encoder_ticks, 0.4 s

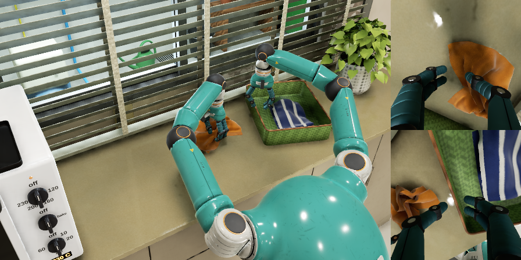R joints 129 68 -78 73 -75 104 -17, 592 -268 121, -1 0 -100, -61 -79 0, 30, tips 0 -24 145, 12 23 146, -12 23 146. L joints 133 29 -80 58 105 -95 -110, 579 -41 69, 0 -1 -100, 98 18 0, 34, tips 0 26 145, 12 -25 147, -12 -25 147. Torso joints 362. Base. Camera -439 632 1055, 68 -39 -62, -51 -86 -1
3515,2822,1155,2879,1193,3227,1856,30,0,-24,145,12,23,146,-12,23,146,3561,2373,1135,2710,3241,964,792,34,0,26,145,12,-25,147,-12,-25,147,362,0,0,2048

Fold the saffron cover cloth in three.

3506,2730,1163,2843,1179,3209,1791,30,0,-24,145,12,23,146,-12,23,146,3546,2418,1133,2759,3237,972,901,34,0,26,146,12,-25,147,-12,-25,147,362,0,0,2048
